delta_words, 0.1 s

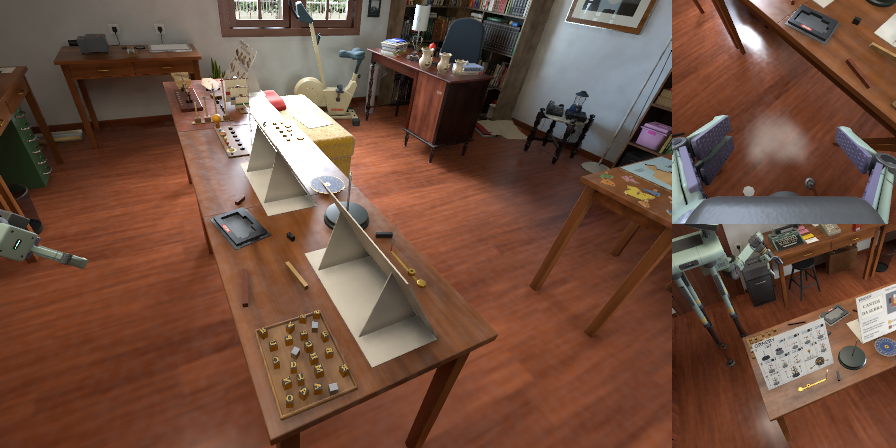R -534 516 529, 17 82 54, 95 0 -30, 120. Base. Camera 746, 4 60 80, 100 -6 0

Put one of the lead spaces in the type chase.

R right 0 tipaway 0 B510500478
